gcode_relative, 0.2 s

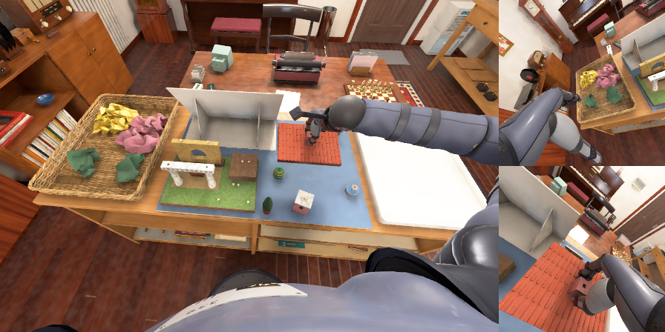R 505 -294 226, 2 1 -100, 96 -29 1, 21, tips 15 28 124, 23 63 126, 6 64 125, -10 42 56, -22 42 51. L 398 463 464, 0 0 -100, -100 0 0, 96, tips 15 12 123, 21 -106 124, 4 -106 125, -13 -107 122, -28 -104 102. Base. Head -11 56. Camera 120 -14 705, 55 -11 -83, -20 -98 0

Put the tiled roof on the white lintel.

T1 G91 G1 X1.7 Y34.2 Z4.5 A0.0 B0.0 C0.0 S6.1
